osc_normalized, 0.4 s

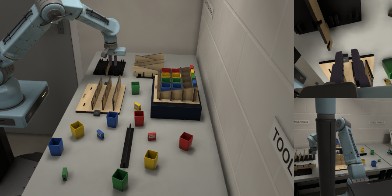R 545 235 92, -1 0 -100, 100 0 -1, 15. Base. Camera 783 -1057 731, -3 83 -55, 100 5 2

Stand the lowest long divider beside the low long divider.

[0.074, 0.366, -0.036, 0.003, -0.007, 0.014, 0.58, 0.000, 0.000, 0.000]
